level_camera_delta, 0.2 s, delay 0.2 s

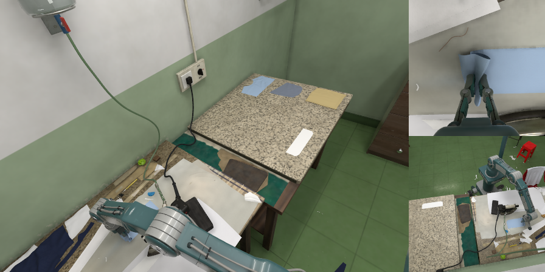R -469 838 359, 0 100 0, 65 0 76, 6. Base. Camera 1636, -10 67 73, 99 15 0

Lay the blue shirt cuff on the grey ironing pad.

R498502497500500500522 B500500500
